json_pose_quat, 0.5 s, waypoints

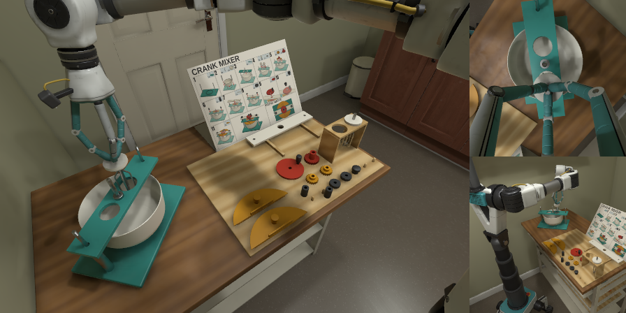R 665 -94 237, 0 16 -99, 92 -38 -6, 3, tips 0 -7 199, 6 4 199, -8 5 199. Base. Camera 216 132 616, 35 -62 -70, -89 -45 -5
{"arm": {"position": [0.665, -0.094, 0.237], "rotation": [0.067, -0.828, -0.555, -0.044], "gripper": 0.003, "thumb": [0.000, -0.007, 0.199], "index": [0.006, 0.004, 0.199], "middle": [-0.008, 0.005, 0.199]}, "base": [0.000, 0.000, 0.000]}

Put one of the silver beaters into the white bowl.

{"arm": {"position": [0.664, -0.094, 0.222], "gripper": 0.012, "thumb": [-0.001, 0.008, 0.194], "index": [-0.014, -0.007, 0.189], "middle": [0.012, -0.007, 0.190]}}
